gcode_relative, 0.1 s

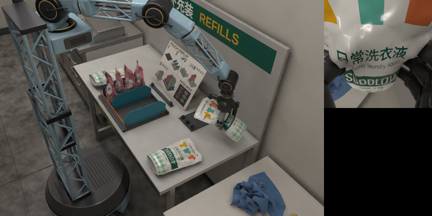R 637 -644 165, 16 4 -99, 90 40 16, 84, tips 0 -60 176, 30 51 178, 0 48 179, -30 44 178. Camera -360 -1431 1301, 44 61 -66, 81 -59 0

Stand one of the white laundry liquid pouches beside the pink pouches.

G91 G1 X-2.1 Y0.0 Z1.9 A3.3 B0.9 C-7.0 S65.0
M100 (thumb) 0.0 3.0 -1.0
M100 (index) 0.0 -1.6 -0.5
M100 (middle) 0.0 -1.4 0.0
M100 (ring) 0.0 -1.5 0.0
